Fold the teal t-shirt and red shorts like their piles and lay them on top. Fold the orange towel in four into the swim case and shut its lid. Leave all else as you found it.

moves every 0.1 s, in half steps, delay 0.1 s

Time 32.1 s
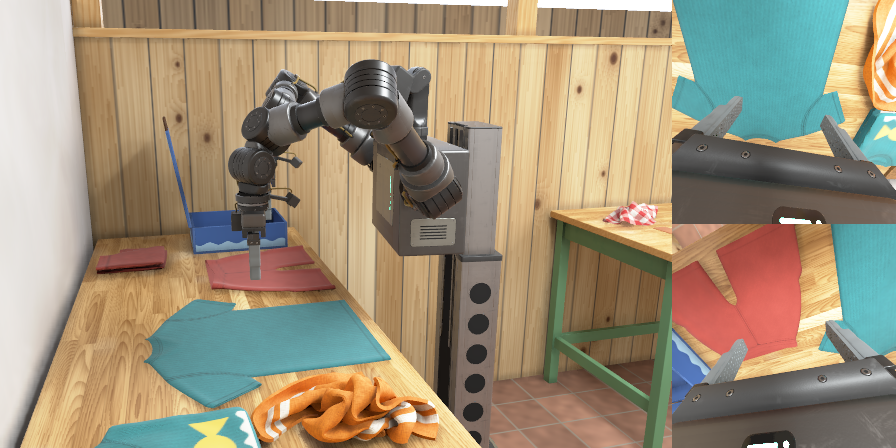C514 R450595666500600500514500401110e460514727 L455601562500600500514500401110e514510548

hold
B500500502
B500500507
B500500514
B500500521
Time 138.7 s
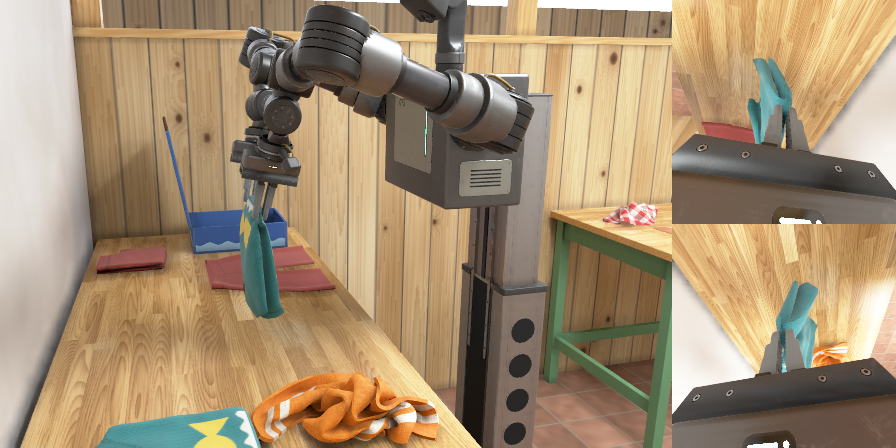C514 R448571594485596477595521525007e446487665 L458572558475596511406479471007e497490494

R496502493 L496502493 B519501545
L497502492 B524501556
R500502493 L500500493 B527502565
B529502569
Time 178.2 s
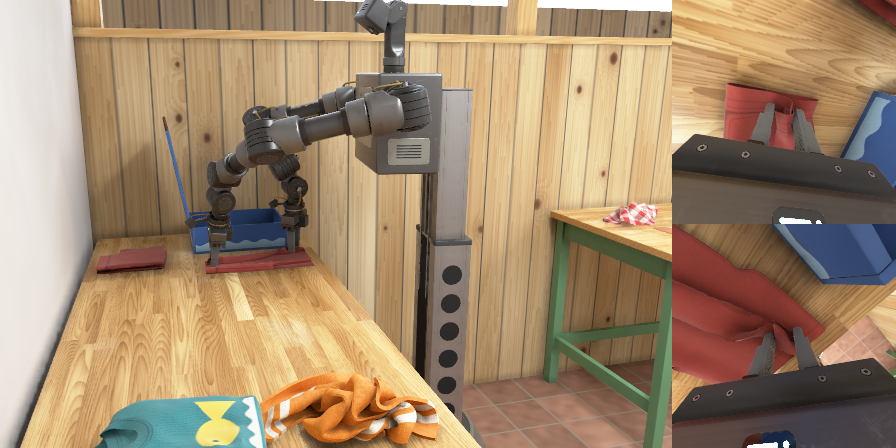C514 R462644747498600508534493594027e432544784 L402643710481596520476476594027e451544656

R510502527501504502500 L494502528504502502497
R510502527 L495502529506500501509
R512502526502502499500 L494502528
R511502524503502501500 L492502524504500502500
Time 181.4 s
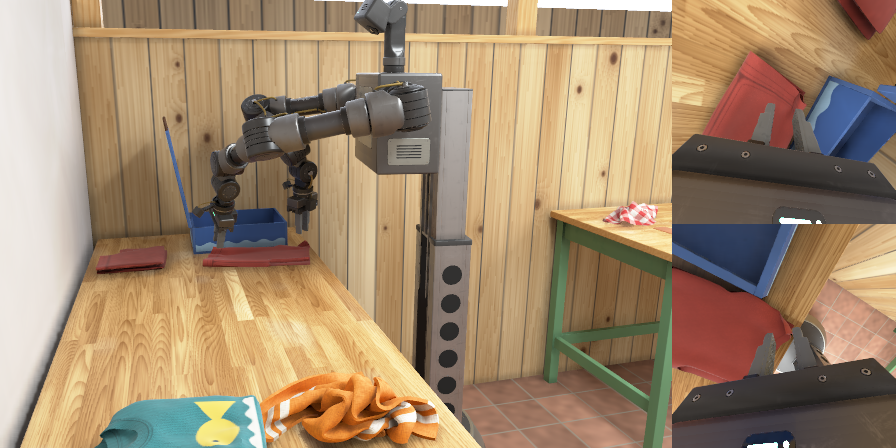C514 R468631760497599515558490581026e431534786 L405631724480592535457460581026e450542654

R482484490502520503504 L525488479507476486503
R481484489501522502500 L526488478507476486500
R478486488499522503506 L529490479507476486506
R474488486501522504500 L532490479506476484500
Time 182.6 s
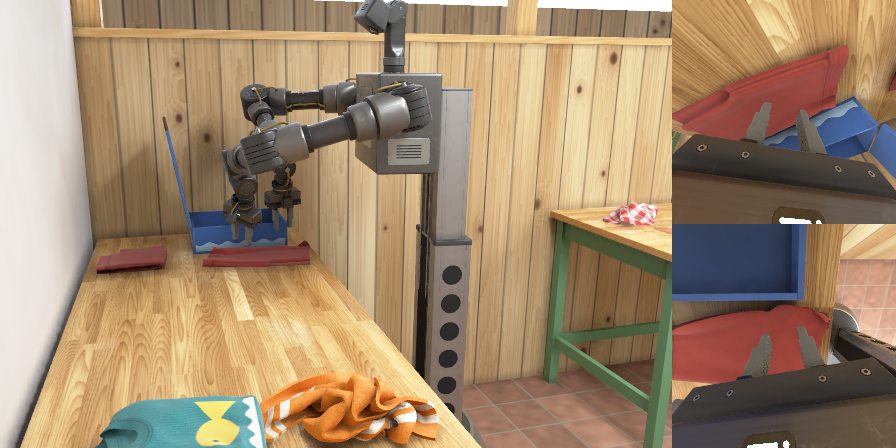C514 R451626752498598519590494543041e430526784 L426627715490591540411474537040e454548632

R475508488501522504500 L539508505506476484500
R476508489501522504500 L537510505505476482500
R476510489501522504503 L534510504503478483504
R478512493502520503500 L532512505505478485500
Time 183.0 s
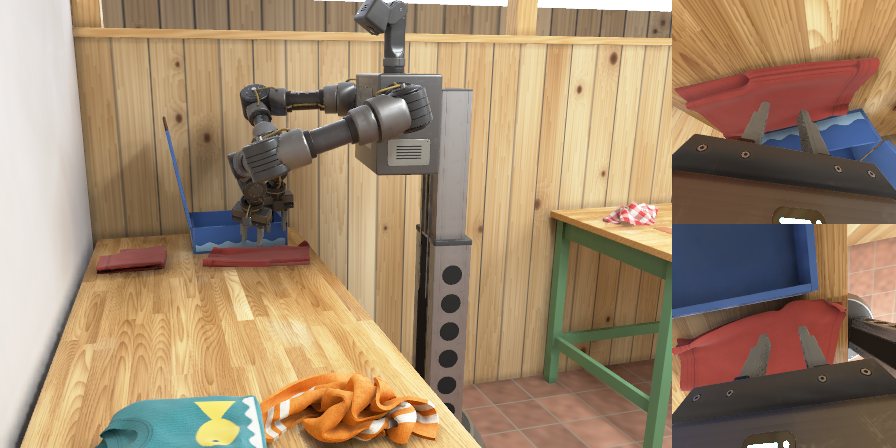C514 R446628750498598520596496528044e430526782 L434629716493591541403484520044e455553630

R481512493502520503500 L529512507505478485500
R484510494501520504500 L526510507503478486500
R484510494501520504500 L523510506503478486500
R485510495501518504500 L520510506503478486500
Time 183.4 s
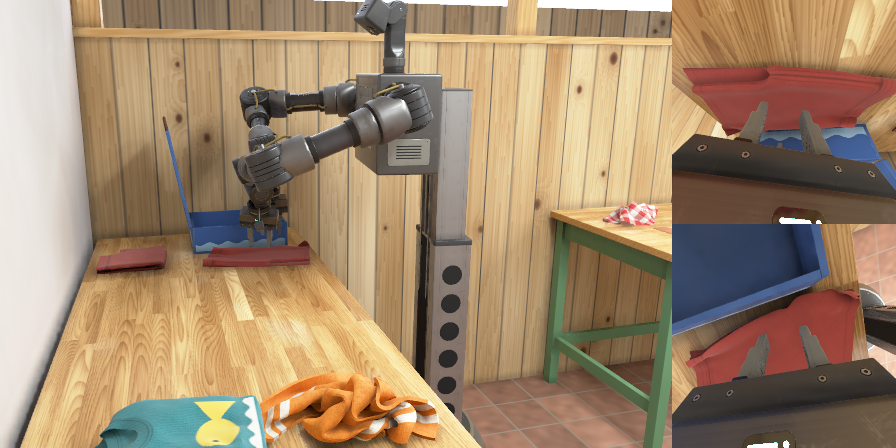C514 R442631749498598522599499513044e430528781 L440631717496590543400493503044e457557629

R488508496501516504506 L518508505503482486505
R492504498501510502500 L511504502502488492500
hold
L500500500500500500497
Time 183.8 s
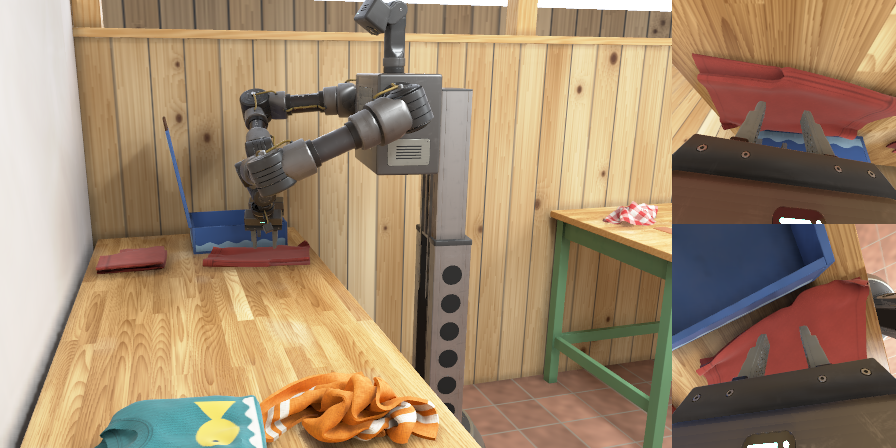C514 R440632748499597522600500506050e430529780 L442632718497590544400500494049e458560629

R503500501500500500497
hold
hold
hold
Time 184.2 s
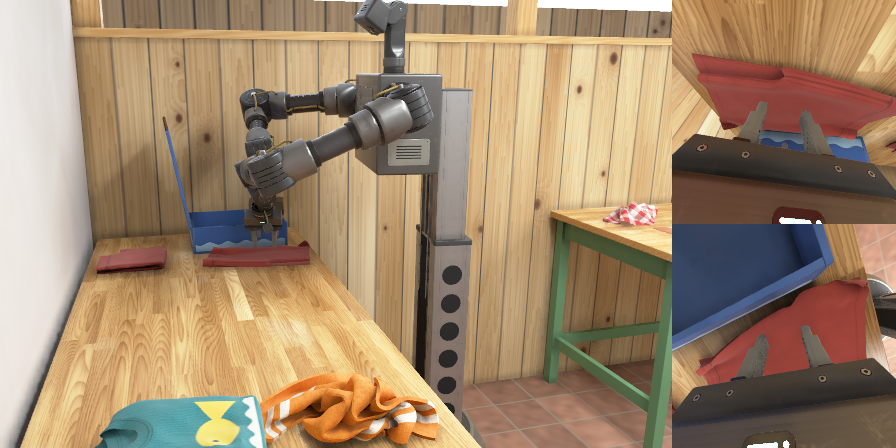C514 R441632748499597522600500506047e430529780 L442632718497590544400500495046e458560629

hold
R502504499 L503504501
R503510501 L506510501
R504516502 L507516503
R505518504 L508516504
R505520504 L508518504
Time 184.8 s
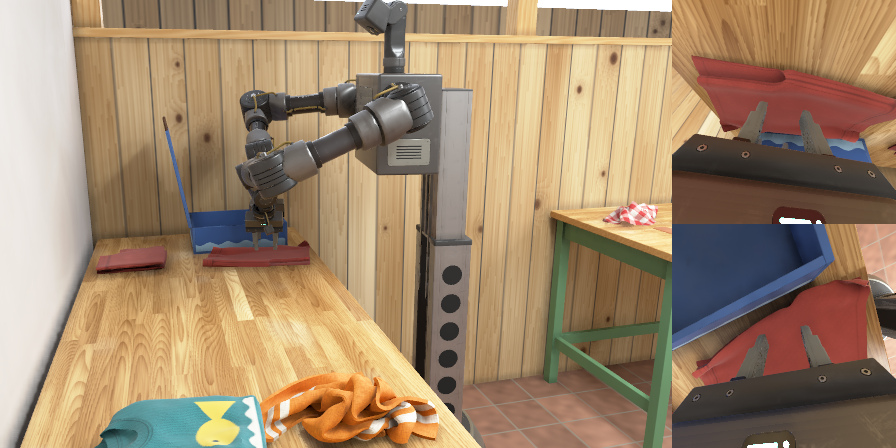C514 R441634749499597522600500506047e430531780 L443634718497590544400500495046e459561629

R506522501 L507520503
R506524501 L505522504
R503524501 L502522503
R501522502 L501522502e503506505
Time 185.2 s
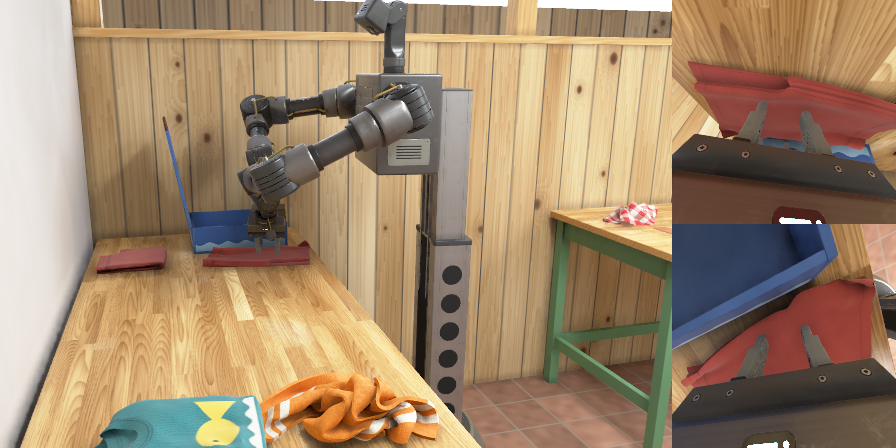C514 R442639749499597523600500506047e431536780 L444639719497590544400500495046e460565630

R501522502 L503522501
R500520500 L501520502
R502520499 L501518502
R502518499 L500514500
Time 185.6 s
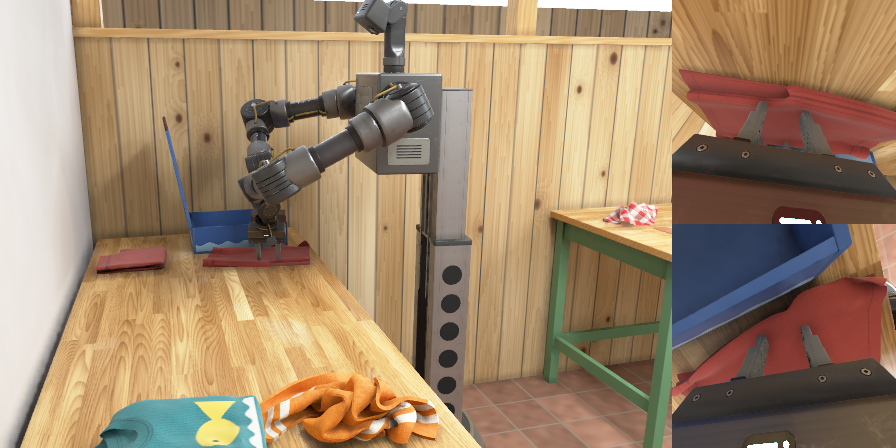C514 R442643749499597523600500506047e431538780 L444643719497590544400500495046e461566631

R500514500 L500512500
R501508502 L500508500
R501506502500500500497
R499506503500500500509 L500506500499500498500
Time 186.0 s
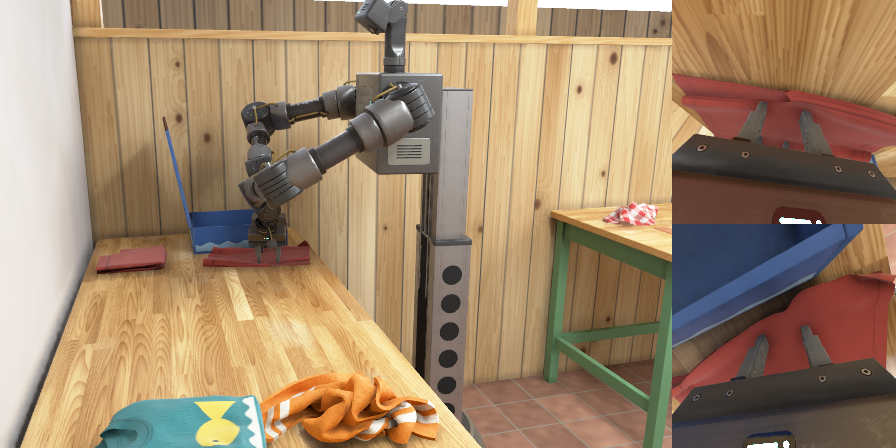C514 R443645749498597522600500506047e432540779 L444645719497590544400499495046e462567631

hold
R501506502500500500490
R501506502500500500514
R501506502500500500504
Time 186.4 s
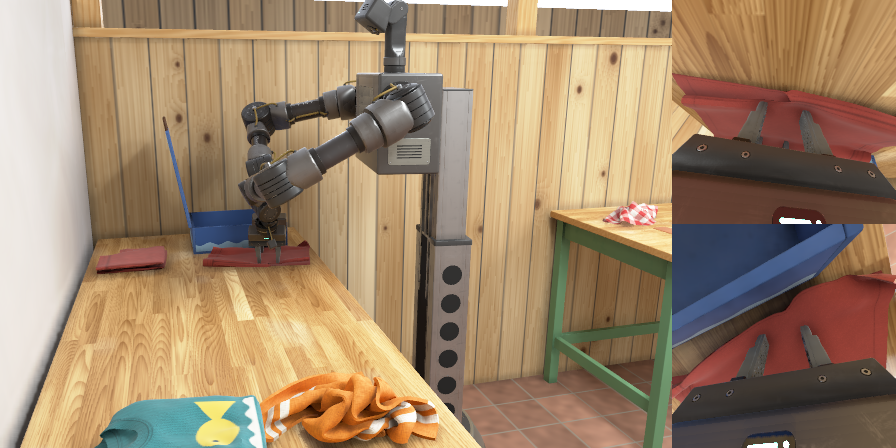C514 R443645749498597522600500506037e432540779 L444645719497590544400500494046e461567632

hold
hold
hold
R498506501500500500492 L502506499500500500492
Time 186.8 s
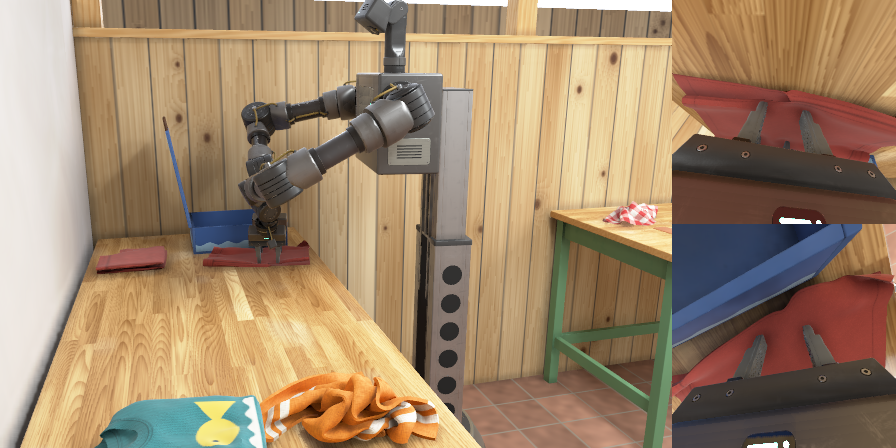C514 R443645749498597522600501506046e432540779 L444645719497590544400500494046e461567632

hold
hold
L500506500
R499506503500502500492 L500506500499500498492
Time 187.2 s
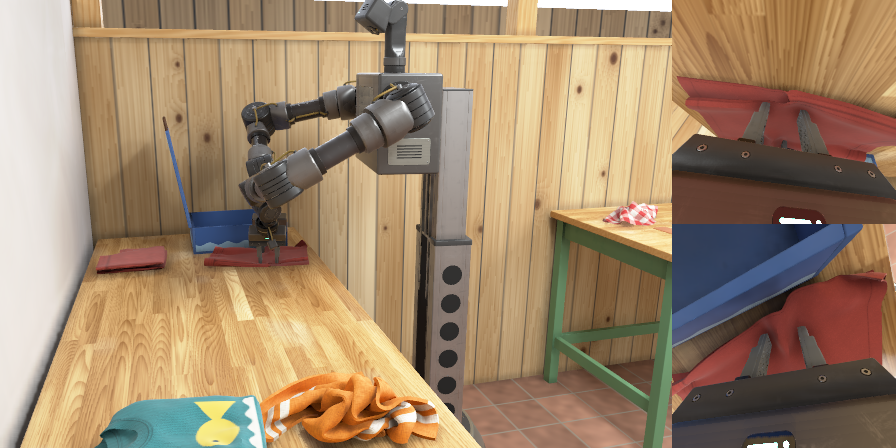C514 R443645749498598522600501506039e432540779 L444645719497590544400499494039e462567631

hold
hold
hold
R499506503502500499490 L502506499499500498490
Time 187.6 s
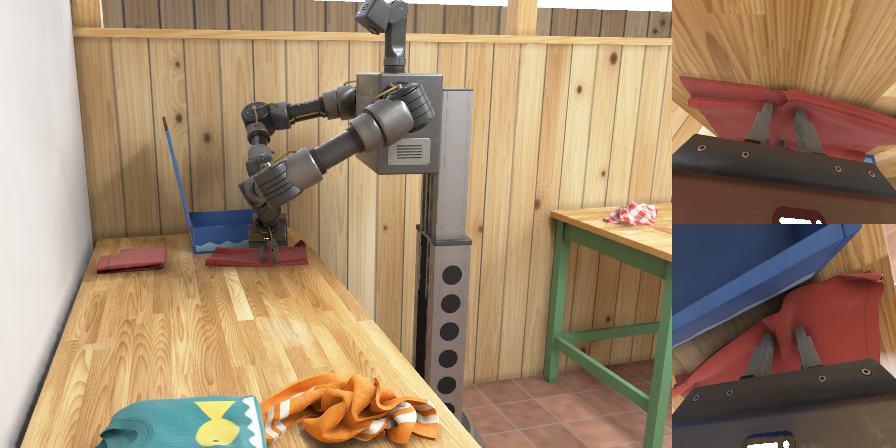C514 R443645749498598522600501505032e432540780 L444645720497590544400499494031e462567631

hold
hold
R501506502500500500492 L502506499499500498493
hold
